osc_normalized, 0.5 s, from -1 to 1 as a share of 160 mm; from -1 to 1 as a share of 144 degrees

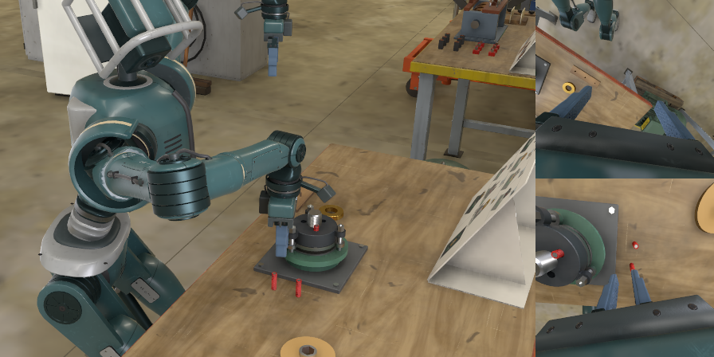R 365 -223 93, 0 0 -100, -8 -100 0, 24. L 325 328 295, 0 0 -100, 0 100 0, 110. Base. Camera 371 -1418 822, -3 90 -44, 100 4 2

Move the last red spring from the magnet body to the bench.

[0.367, 0.399, 0.281, -0.003, 0.002, -0.403, 0.57, 0.000, 0.000, 0.000, 0.000, 0.000, 0.000, -1.00, 0.000, 0.000, 0.000]
